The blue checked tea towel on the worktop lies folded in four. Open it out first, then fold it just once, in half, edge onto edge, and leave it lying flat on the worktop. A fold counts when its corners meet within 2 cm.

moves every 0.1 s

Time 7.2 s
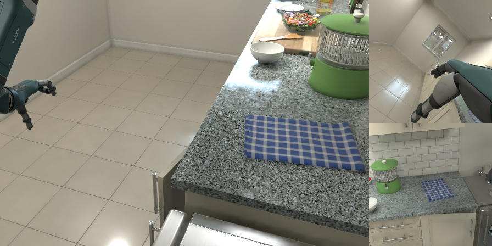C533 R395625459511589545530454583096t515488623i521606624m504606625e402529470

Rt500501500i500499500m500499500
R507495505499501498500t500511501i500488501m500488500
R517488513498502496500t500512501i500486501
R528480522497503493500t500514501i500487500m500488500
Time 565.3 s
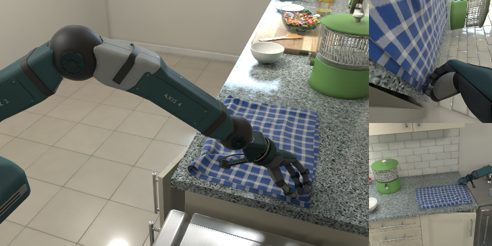C533 R567647399546574452568505573011t523544620i521567625m504573625e450558395

hold
Rt498500500
Rt499500500
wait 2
Rt504494504
Rt507489505
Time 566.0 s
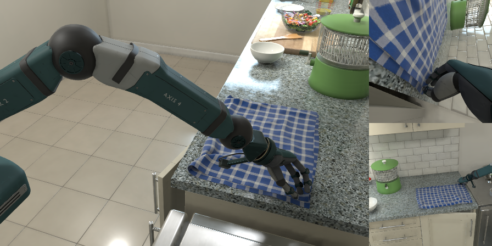C533 R566647398546574451568506573014t521541622i521567625m504573625e450558395

Rt507489504
Rt505494501
hold
Rt501499500
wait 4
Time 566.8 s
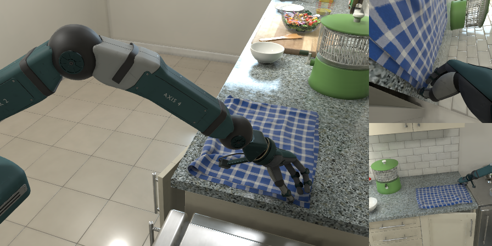C533 R566647398546574451568506573022t528532625i521567625m504573625e450558395

Rt496500500i500496500
hold
hold
Rt499500500
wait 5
R500500500500500499500
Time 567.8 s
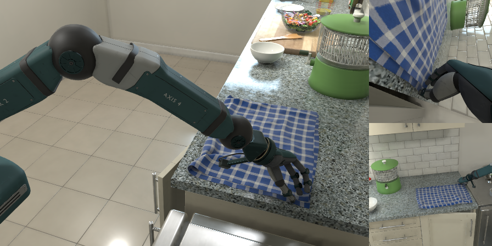C533 R566647398546574451568506573020t524533625i521563625m504573625e450558395

R501501500500500498500
R501501500500500497500
R500501500500500497500
R500500500500500497500
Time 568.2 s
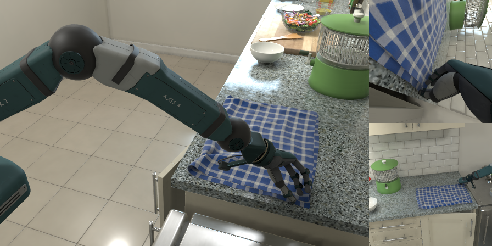C533 R567647398548573452568503573020t524533625i521563625m504573625e450558395

R500501500500500497500
R500501500500500497500
R500501500500500497500
hold
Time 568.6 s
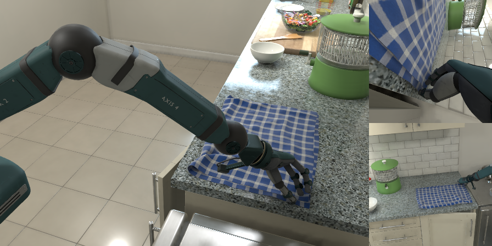C533 R567647398552571452568500573020t524533625i521563625m504573625e450558395

hold
hold
R501502501
R502503501
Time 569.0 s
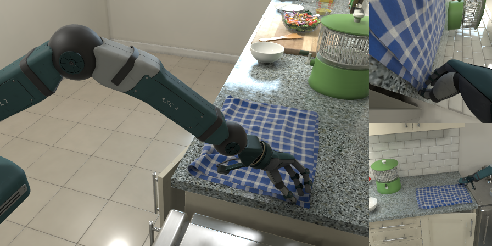C533 R567648399552571452568500573020t524533625i521563625m504573625e450558395

R502504501
R502503500
hold
Rt501501500
Rt502501500
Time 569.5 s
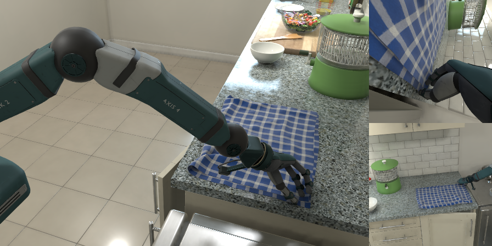C533 R568648399552571452568500573020t523533625i521563625m504573625e451559395

Rt503501500
Rt504501500
Rt503501499
hold
Rt502502498
R499503501t502503498
Rt502504498
Rt502504499
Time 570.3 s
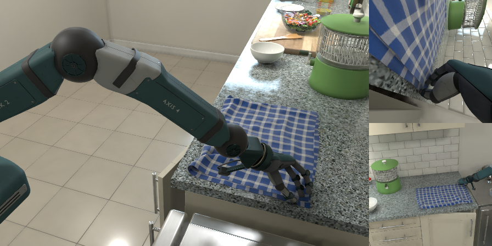C533 R568649398552570452568500573018t523535623i521563625m504573625e451559395

Rt502504500
Rt502503501
Rt501501501
Rt501498502
